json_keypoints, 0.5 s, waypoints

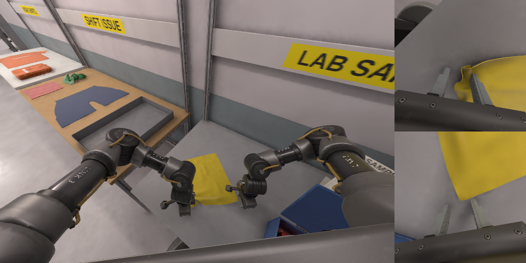R 308 -249 820, 0 0 -100, 100 0 0, 42. L 309 30 818, 1 0 -100, 100 0 1, 42. Base. Head -6 47. Camera 130 -8 1546, 68 -7 -73, -10 -100 0
{"right": {"points": [307.8, -248.9, 940.0, 276.9, -248.8, 820.0, 338.9, -248.9, 820.0]}, "left": {"points": [308.0, 30.1, 937.9, 339.5, 30.3, 818.1, 277.9, 30.4, 817.7]}, "base": [0.0, 0.0, 0.000], "head": [-0.099, 0.819]}

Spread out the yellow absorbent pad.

{"right": {"points": [298.2, -253.3, 987.9, 264.2, -253.2, 867.9, 332.1, -253.3, 867.9]}, "left": {"points": [300.9, 33.8, 987.0, 335.2, 34.0, 867.1, 267.6, 34.1, 866.8]}, "base": [0.3, 0.0, 0.000]}
